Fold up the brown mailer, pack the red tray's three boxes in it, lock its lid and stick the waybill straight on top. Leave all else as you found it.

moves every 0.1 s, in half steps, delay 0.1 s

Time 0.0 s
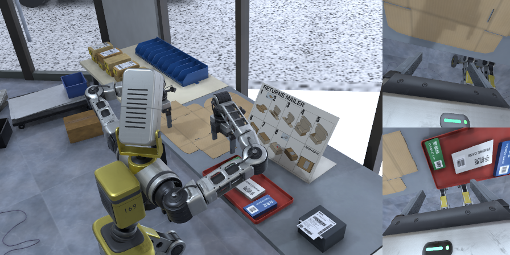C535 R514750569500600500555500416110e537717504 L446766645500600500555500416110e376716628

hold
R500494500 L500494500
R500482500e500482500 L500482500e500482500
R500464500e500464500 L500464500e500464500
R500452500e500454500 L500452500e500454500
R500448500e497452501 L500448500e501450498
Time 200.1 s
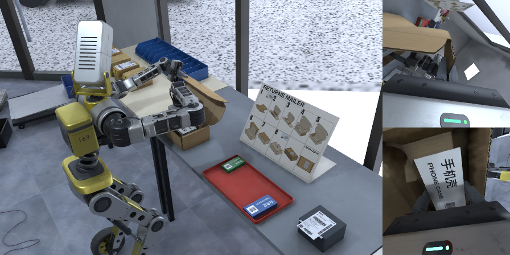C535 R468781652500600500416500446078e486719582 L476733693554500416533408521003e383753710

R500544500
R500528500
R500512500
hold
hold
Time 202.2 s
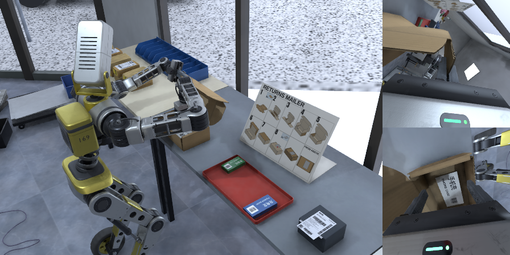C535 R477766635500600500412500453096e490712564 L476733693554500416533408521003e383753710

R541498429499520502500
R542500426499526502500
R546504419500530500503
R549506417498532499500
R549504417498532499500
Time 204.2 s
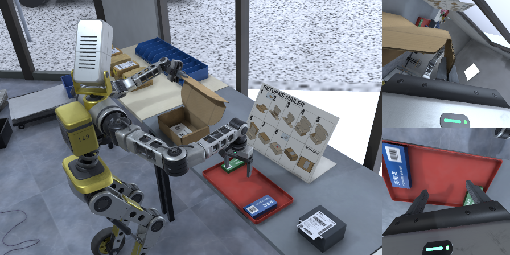C535 R528770548500600500421499561091e470716506 L476733693554500416533408521003e383752710

R549506417501532498503
R545514418499528497500
R542520419498526499493
R541528421498522499500
R539530429498518499500
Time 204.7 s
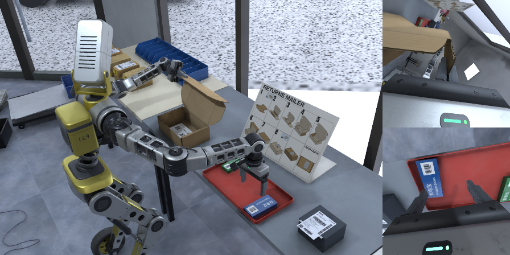C535 R541773525500600500441499581094e471717508 L476733693554500416532408521003e383753710

R524520455
R510508484
R503500499501500498500
R499500502
hold
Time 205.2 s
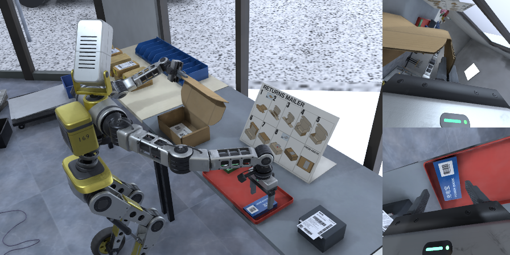C535 R546777515500600500448500585087e474718511 L476733693554500416533408521003e383753710

hold
hold
R497516509500500500481
R495532515
R496536511
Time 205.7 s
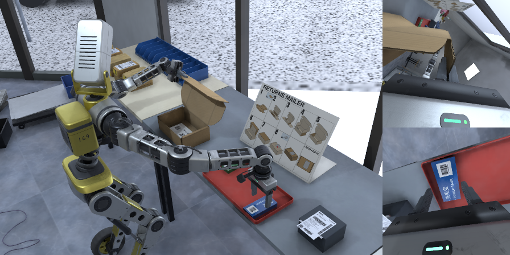C535 R545780517500600500448500585068e474718511 L476733693554500416533408521003e383753710

R499530504
R499526502
R500526500
R500526500
R500524500
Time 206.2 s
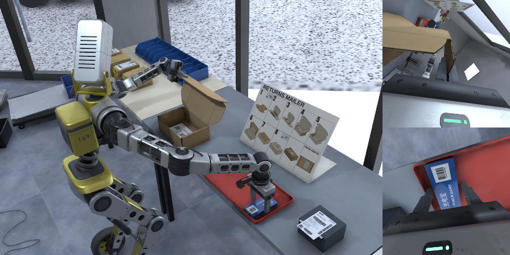C535 R545788518500600500448500585068e474720511 L476733693554500416533408521003e383753710

R501514498
hold
R500500500
hold
R500500500500502500479
hold
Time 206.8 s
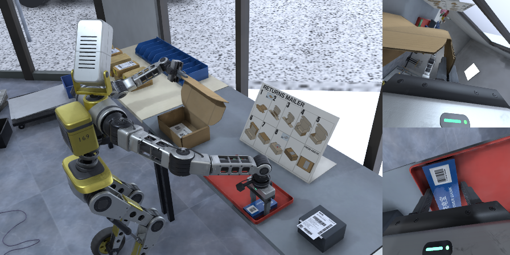C535 R545790517500600500448500585068e474721512 L476733693554500416533408521003e383753710

hold
hold
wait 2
R499470510500494500500
R495442521500488500500
R485442537500478500500
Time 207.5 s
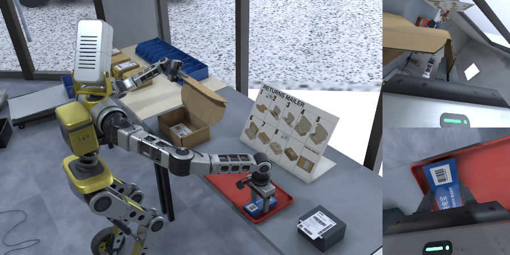C535 R545786519500600500446500584057e474721511 L476733693554500416533408521003e383753710

R477458549500470500500
R473464554500466500500
R472466558499466502500
R471474562499466502500
R469480568500466500500e497490497 Le502500501
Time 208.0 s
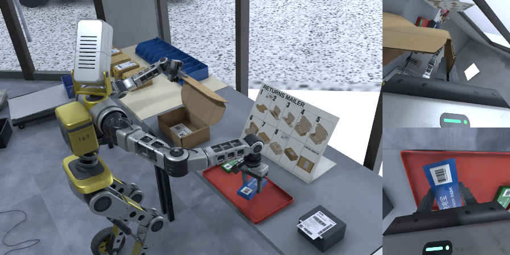C535 R538775532500600500425500566057e471718507 L476733693554500416533408521003e383753710

R466482569500466500500
R464482570502466501500
R463486572502466501500
R463486572500466500500
R466486571499466502500
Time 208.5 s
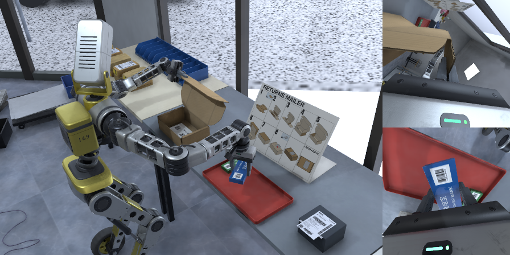C535 R529771551501600500408501539057e471716507 L476733693554500416533408521003e383753710

R466484571501466503500
R466486571502466501500
R464486570500466500500
R461486571500466500500e518488527
R459488573500468500500
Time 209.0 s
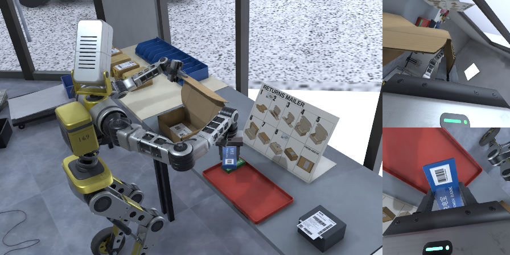C535 R519767570500600500400500507057e475716512 L476733693554500416533408521003e383753710

R454490573500468500500
R454492573500468500500
R456492574502468501500
R455492576502470501500
R455492576500474500500
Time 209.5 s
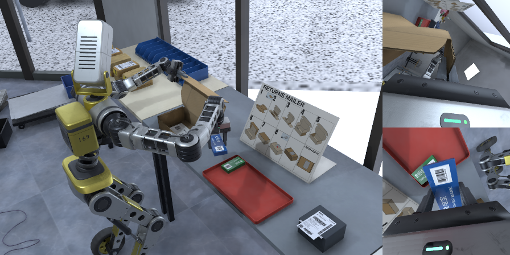C535 R507765590500600500403500477057e481714522 L476733693554500416533408521003e383753710

R455494576500476500500
R454496573500482500500e522490560
R452498573500488500500
R453500571502490501500
R453500571501490503500
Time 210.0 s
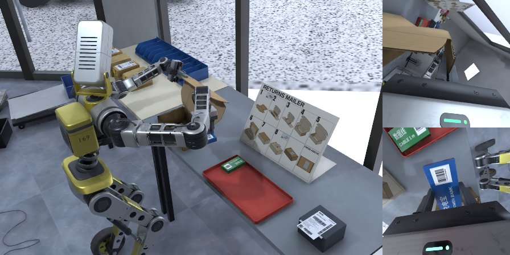C535 R495764610501600500408500461057e487712537 L476733693554500416533408521003e383753710

R453500571500490500500
R452500573500488500500
R452502573500488500500
R454502573500490500500e501492578
R452500573502490501500
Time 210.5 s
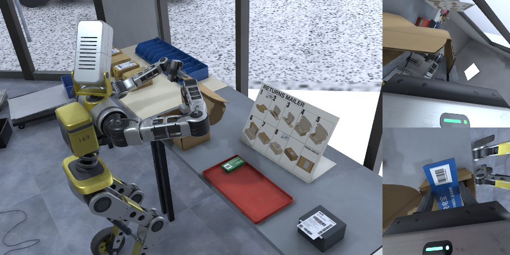C535 R482765630500600499413500451057e490712556 L476733693554500416533408521003e383753710

R452500573502490501500
R455510571
R458522568500496500500
R468544550
R478562533
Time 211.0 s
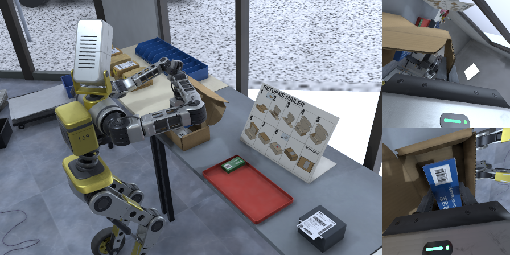C535 R470768649500600499416499446057e487712577 L476733693554500416532408521003e383752710

R489560515
R496548505
R500540500
R500538500
R500530500
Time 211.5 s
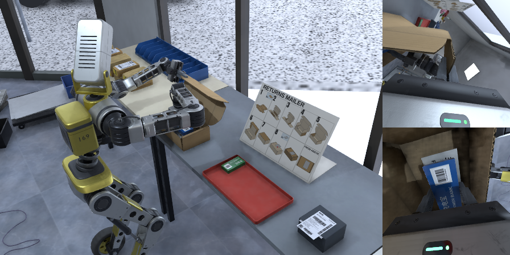C535 R468782652500600500416500446057e486719582 L476733693554500416533408521003e383752710

R500520500
R500510500
hold
hold
hold
R500500500500500500521
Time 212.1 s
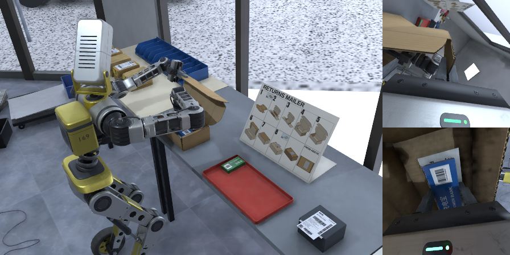C535 R467787651500600500416500446057e486722582 L476733693554500416533408521003e383752710

hold
hold
hold
R500480500
R501444498
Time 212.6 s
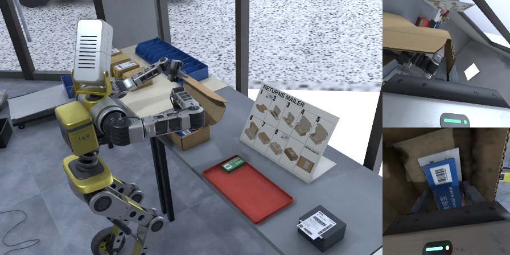C535 R467786651500600500416500446078e486722582 L476733693554500416533408521003e383752710

R508422490
R515422473
R524438455500502500500
R532460437500506500500
R536480425500510500503e513484418
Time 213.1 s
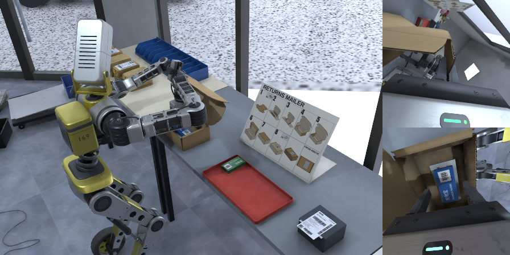C535 R471768644500600500415500447078e488713576 L476733693554500416532408521003e383752710

R538490420500512500500
R538496420498512499494
R538498420497514501500
R540500419499518502500
R547504423500526500500
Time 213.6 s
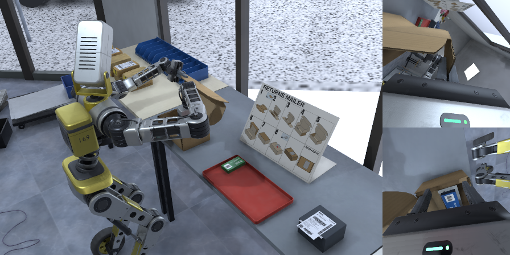C535 R482766623500600500410500457075e490712553 L476733693554500416533408521003e383753710

R550508426498532499500
R550510426498536499500
R551508429500536500496e480500434
R551508431500534500500
R547508442500536500500
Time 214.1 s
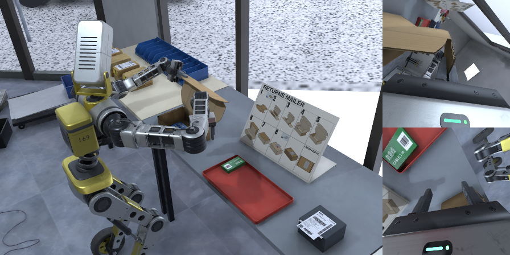C535 R495768603500600501401500487071e486713533 L476733693554500416533408521003e383753710

R539510460498538499500
R536510474498538499500
R536512476500536500500
R534512474500538500496
R534510474500538500500
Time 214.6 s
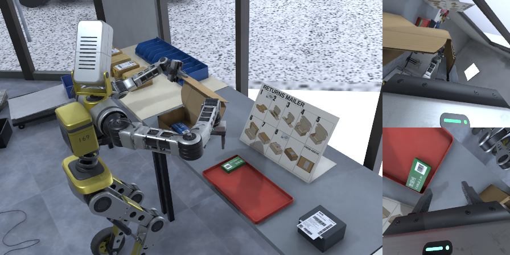C535 R506771593500600500402500521068e483715525 L476733693554500416533408521003e383753710

R536508476500538500500
R536508476500538500500
R533510477500538500500
R533512477500536500500
R534514482498536499496
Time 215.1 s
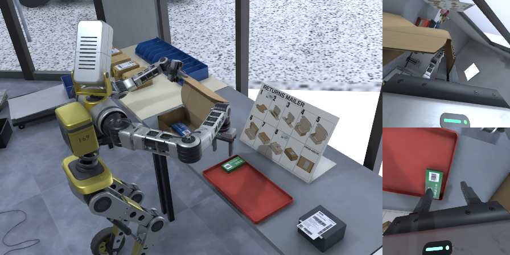C535 R515774586499600500416499554067e481716523 L476733693554500416533408521003e383753710

R534514488499538497500
R534516493501538498496
R534516493500538500500e506498513
R527512494500528500500
R513506498500514500500
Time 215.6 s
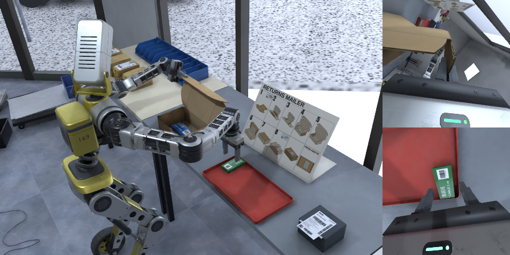C535 R525778583500600500441500581062e483717525 L476733693554500416533408521003e383752710

hold
hold
R501514498
R501528496
R501536496
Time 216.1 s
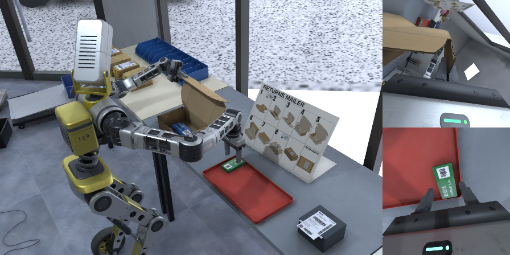C535 R525780583500600500443500582062e483717525 L476733693554500416532408521003e383752710

R501532498
R501522498500498500500
hold
R500500500
hold
R500500500
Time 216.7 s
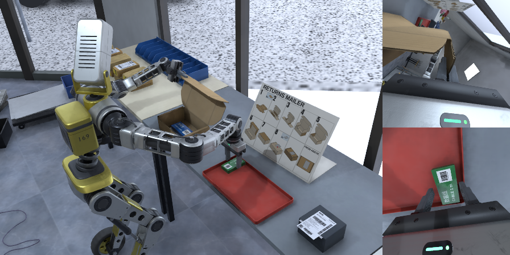C535 R525786582500600500442500581062e483719525 L476733693554500416533408521003e383752710

R501508498
R501514498
R501518498
R501518498
hold
hold
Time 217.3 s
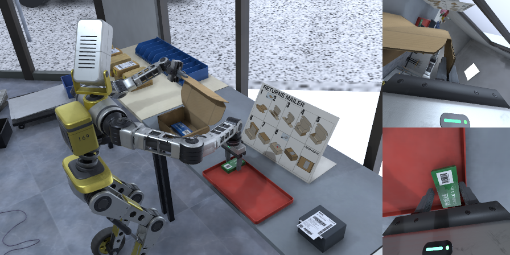C535 R525789582500600500442500581062e483721525 L476733693554500416533408521003e383752710

R500500500
R500500500500500500481
hold
hold
hold
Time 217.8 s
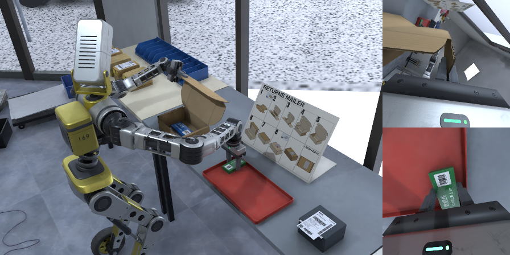C535 R525790582500600500442500581048e483721525 L476733693554500416533408521003e383752710

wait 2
R496470499500496500500
R492442499500492500500
R484444503500480500500
R477464505500468500500
R475472504500462500500
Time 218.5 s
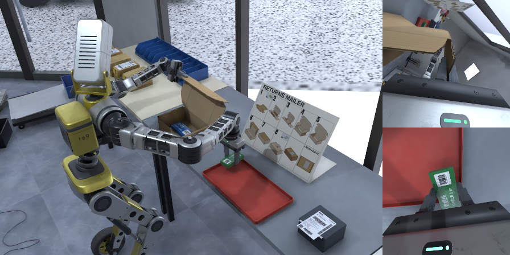C535 R523780582500600500433500575048e482718523 L476733693554500416533408521003e383752710

R473472506500462500500
R471476511500462500500
R469480517500462500500
R467482523500462500500
R466482525499464502500
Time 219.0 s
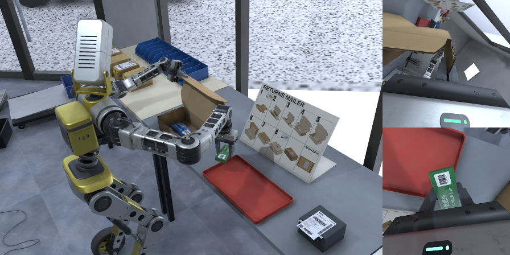C535 R515774585501600500411500546048e481716521 L476733693554500416533408521003e383752710

R466482525499464502500e503486509
R466484525500462500500
R466484526500462500500
R466484526500462500500
R466484525500462500500
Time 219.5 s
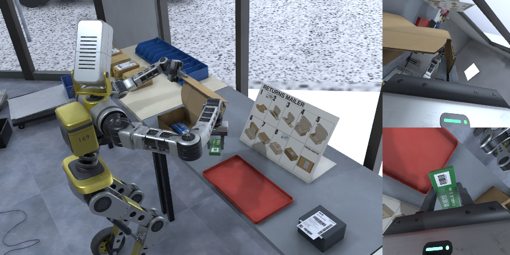C535 R506769592500600500401500513048e482714523 L476733693554500416533408521003e383753710

R465484528500464500500
R461486542499466502500
R454490556499466502500
R450494566500468500500
R449496569502468501500
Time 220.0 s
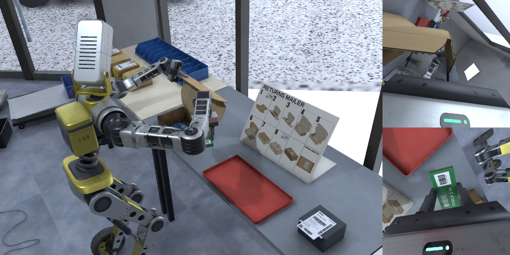C535 R495766603500600499402500480048e485713530 L476733693554500416533408521003e383753710

R449496571502468501500
R450498572500470500500e516490571
R456500574500476500500
R462502576500482500500
R461504578502486501500
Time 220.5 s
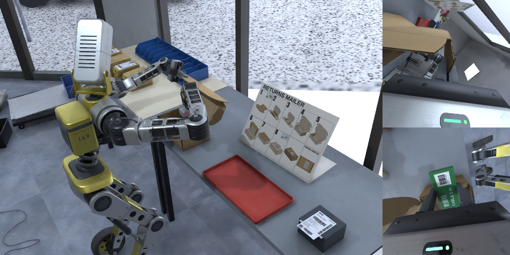C535 R482765622500600500411500455048e489711549 L476733693554500416533408521003e383752710

R463504578502490501500
R465504579500490500500
R465508579500490500500
R464520575
R468532565
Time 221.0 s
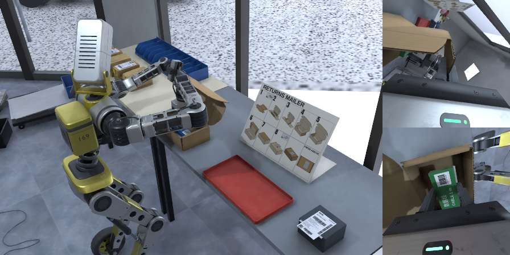C535 R472767644500600499416499446048e489712572 L476733693554500416533408521003e383752710

R478538541
R490538518
R497538503502498501500e499512504
R497534503
R499528502
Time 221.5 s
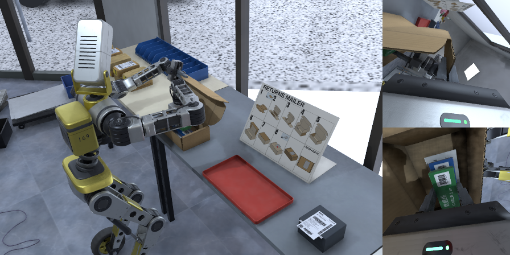C535 R468777651500600500416500446048e486716582 L476733693554500416532408521003e383752710

R500520500
R501512498
R500504500
hold
hold
R500500500501500498519
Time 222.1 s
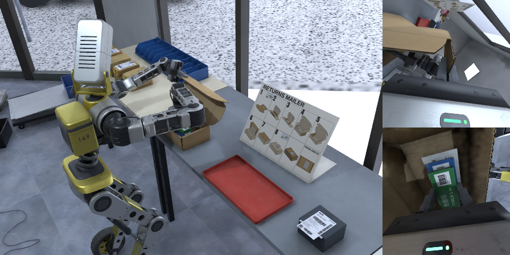C535 R468781652499600500416500445048e486718582 L476733693554500416533408521003e383753710

hold
hold
hold
R501482498
R503452497
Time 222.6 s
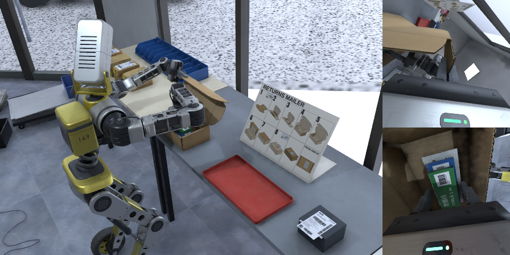C535 R468781652500600500416501445067e486718582 L476733693554500416533408521003e383753710

R509438486504502506492
R515448467512504515500
R525464451518508521481
R529474446521508524500
R531482447523508527493
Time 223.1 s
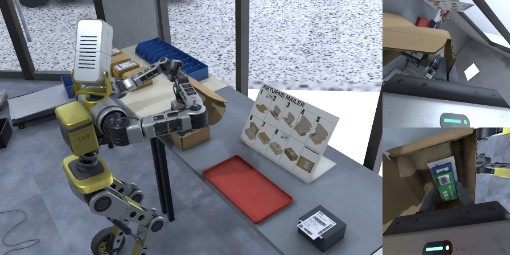C535 R471769645492599509415497448048e489715570 L476733693554500416533408521003e383753710

R534490450525508527500
R537496451525510527493
R537498451523508527500
R539496454523508525493
R539494454525508525500
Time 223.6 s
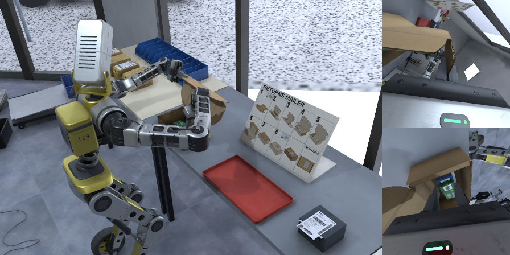C535 R480766631470590532413487453034e489722543 L476733693554500416533408521003e383753710

R539494452525510527493
R539496452525510527500
R539496465523508525497
R542496482523508525500
R544494496525508527496
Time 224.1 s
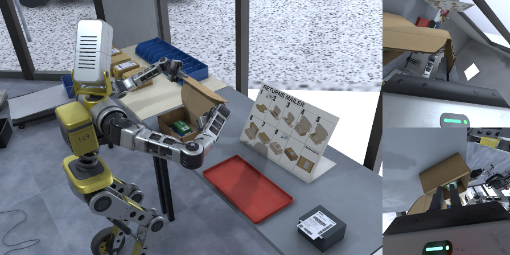C535 R491764619454571554413476456017e483727526 L476733693554500416533408521003e383753710

R544494502525508527500
R543494504525508525497
R543494504525510525500
R544494502525510527500
R546494501523508527500
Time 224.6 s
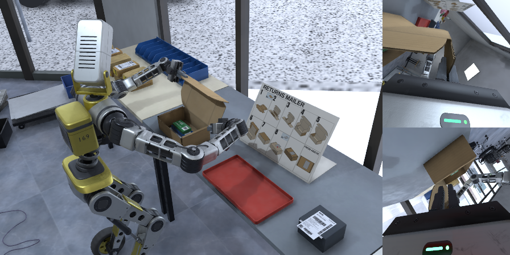C535 R503762619444543571417465456010e483733529 L476733693554500416533408521003e383753710

R549494506523508525500
R551490517523508525500
R551492525521508524503
R548490533520508522500
R544490538517508518494
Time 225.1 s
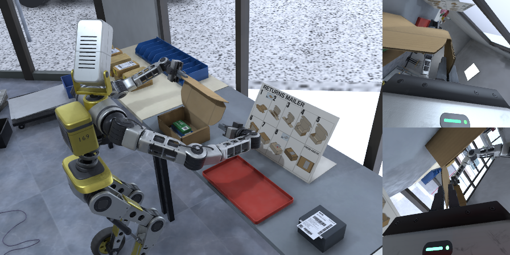C535 R516760622443513581423456453013e485741543 L476733693554500416533408521003e383753710

R530492529511504512500
R513496513504502506500
hold
hold
hold
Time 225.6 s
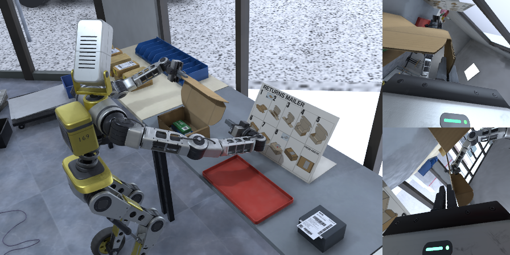C535 R522759628446500584426453452005e486742559 L476733693554500416532408521003e383753710

hold
R490502518
R480502533
R474500540
R477500537500500500540
R483500526499500502540e501500492
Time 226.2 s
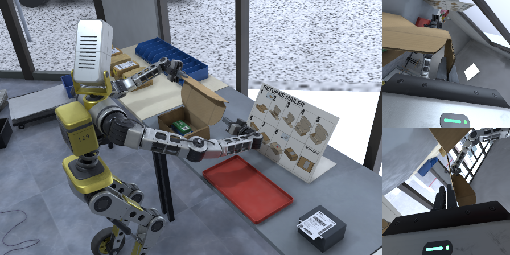C535 R519759633446500584426453452005e485743556 L476733693554500416533408521003e383753710

R489500515499500502540
R487496506500500500525
R484492505
R481490506
R478490509
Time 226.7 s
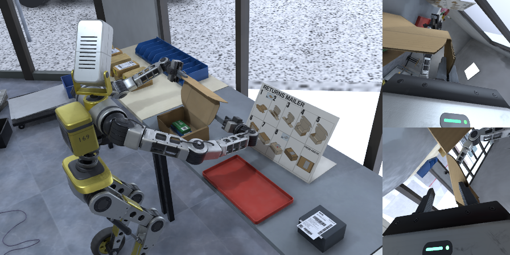C535 R515758637446500584426452452059e485744553 L476733693553499415533408521003e383753710

R477492511
R476494515
R475494517
R475496519
R475496519
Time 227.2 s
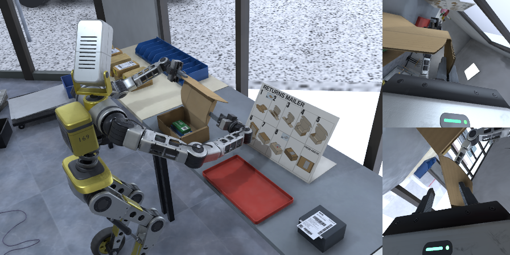C535 R509756640445500584426452452059e485744548 L476733693554500416533408521003e383753710

R476498521
R480498523
R481500525
R485502527
R490504524
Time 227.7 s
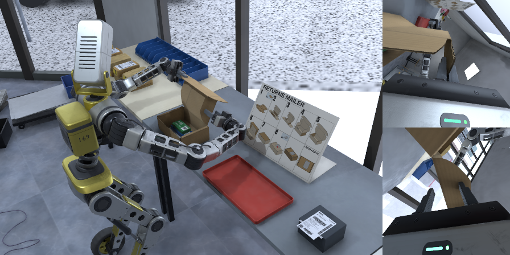C535 R503755646446500584426452452059e484745547 L476733693553499416533408521003e383753710

R495504515
hold
hold
hold
R501502509500500500476
